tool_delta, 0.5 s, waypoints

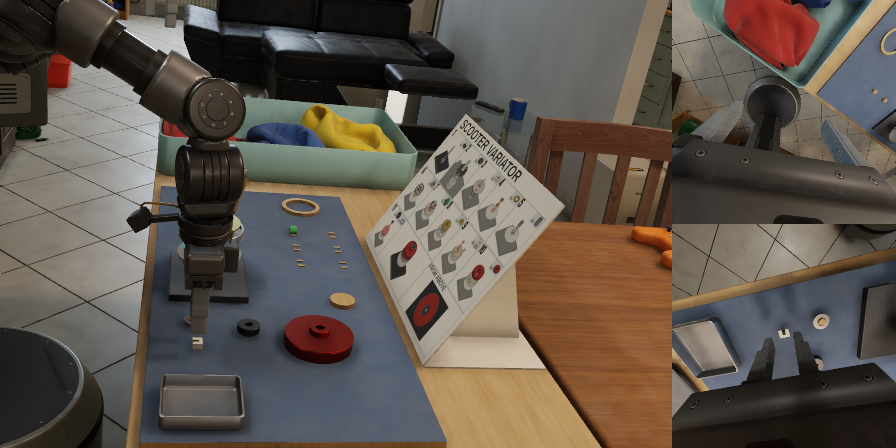R -111 562 920, 0 100 0, -19 0 98, 27. L -319 299 1624, 0 100 0, 52 0 -85, 110. Base. Camera 623, 5 40 92, 99 -13 0

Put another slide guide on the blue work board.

R500507405500500471500 L500500500 B500500500
